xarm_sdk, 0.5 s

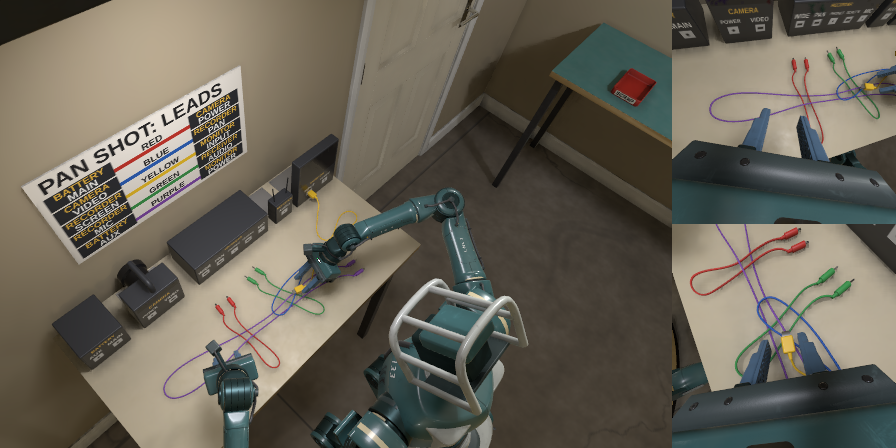R 479 -12 57, 19 58 -79, 95 -31 0, 38. L 433 303 160, 56 -27 -79, -44 -90 0, 38. Base. Camera 89 465 1316, 30 -46 -83, -74 -67 10
right.set_servo_cartesian([479.0, -11.5, 57.4, -179.9, -37.9, 71.6])
right.set_gripper_position(294)
left.set_servo_cartesian([433.4, 302.6, 160.2, -180.0, -38.2, -25.9])
left.set_gripper_position(297)
base.move(0.0, 0.0, 0.0)

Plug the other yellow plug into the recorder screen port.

right.set_servo_cartesian([482.4, -10.5, 26.6, -180.1, -39.0, 71.8])
right.set_gripper_position(263)
left.set_servo_cartesian([433.2, 302.4, 160.0, -180.0, -38.2, -25.9])
base.move(-0.1, -0.1, 0.0)
